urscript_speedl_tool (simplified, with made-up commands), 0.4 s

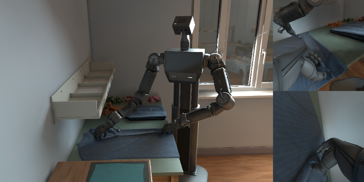R -272 832 1517, -19 88 44, -90 3 -44, 37, tips 12 15 104, 17 64 106, 3 64 105, -10 64 102, -23 66 92. L 213 838 1597, -1 87 49, 99 7 -11, 36, tips 13 -15 104, 18 -64 106, 3 -64 105, -11 -64 102, -23 -65 91. Base. Camera 867, -1 31 95, 100 2 0

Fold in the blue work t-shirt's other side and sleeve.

right: speedl(in_tool([0.050, 0.015, -0.086, -0.18, 0.33, 0.05]), a=5)
right: rq_move(139)
right: set_thumb([0.000, 0.000, 0.000])
right: set_index([0.000, 0.000, 0.000])
right: set_middle([0.000, 0.000, 0.000])
right: set_ring([0.000, 0.000, 0.000])
right: set_little([0.000, 0.000, 0.000])
left: speedl(in_tool([-0.075, 0.000, -0.099, -0.06, -0.41, 0.01]), a=5)
left: rq_move(141)
left: set_thumb([0.000, 0.000, 0.000])
left: set_index([0.000, 0.000, 0.000])
left: set_middle([0.000, 0.000, 0.000])
left: set_ring([0.000, 0.000, 0.000])
left: set_little([0.000, 0.000, 0.000])
set_base([0.000, 0.000, 0.000])
